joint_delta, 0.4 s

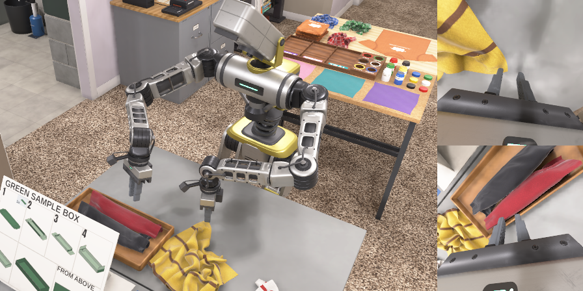R joints 75 25 -75 76 -115 85 -111, 575 -124 937, 24 2 -97, -34 -94 -10, 22. L joints 72 25 -92 95 73 -82 10, 424 68 845, 0 0 -100, -87 -49 0, 30. Torso joints 433. Base. Camera 1328 688 1952, -67 -44 -59, -58 81 5

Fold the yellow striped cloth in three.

L493498515480498494584500 B500500500
